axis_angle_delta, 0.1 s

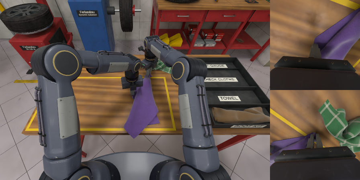R 654 -89 20, 0 0 -100, 71 -70 0, 7. L 493 16 17, 0 0 -100, 18 -98 0, 0. Base. Head 0 52. Camera 48 0 616, 61 0 -79, 0 -100 0

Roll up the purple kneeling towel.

right position: 0.0 0.0 -0.1; rotation: -0.05 -0.99 -0.14 0.1; gripper: 0.6
left position: -0.1 0.1 1.0; rotation: 0.13 0.95 -0.27 0.1; gripper: 1.7
base: 0.0 0.0 0.0
